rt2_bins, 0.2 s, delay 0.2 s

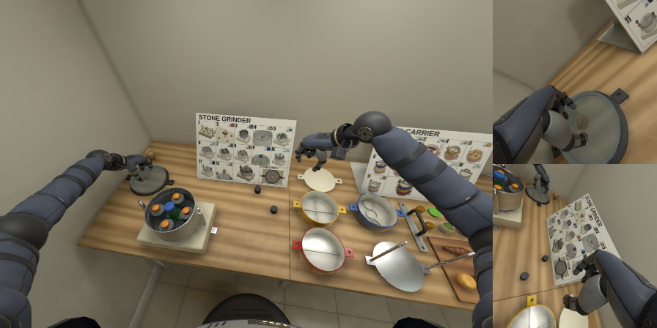R 531 -199 252, 0 0 -100, 70 71 0, 27, tips 14 18 124, 15 75 126, 6 44 74, -10 40 66, -22 39 60. L 643 454 54, 0 0 -100, -96 28 0, 32, tips 15 -15 124, 15 -79 125, 6 -43 74, -10 -40 66, -21 -39 60. Base. Head 0 49. Camera 128 0 707, 66 0 -75, 0 -100 0

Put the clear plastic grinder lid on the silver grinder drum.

0 128 128 128 128 128 128 183 128 128 128 128 128 128 128 128 128 128 128 128 128 128 128 128 128 128 128 128 128 202 128 126 128 128 131 128 128 128 128 128 128 128 128 128 128 128 128 128 128 128
